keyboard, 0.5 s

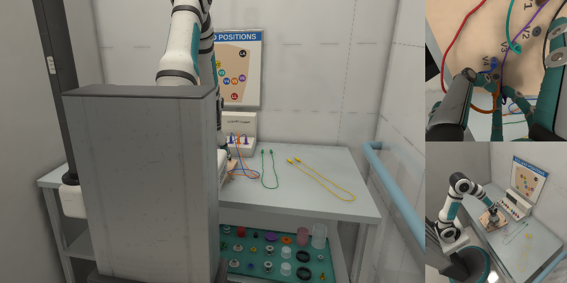R -5 503 1081, 1 100 -1, 96 0 28, 15, tips 0 -11 130, 112 -36 129, 12 17 142, -6 13 132, -110 -36 131. Base. Camera 570, -1 35 94, 100 3 0

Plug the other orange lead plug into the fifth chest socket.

> a1 f12 x15
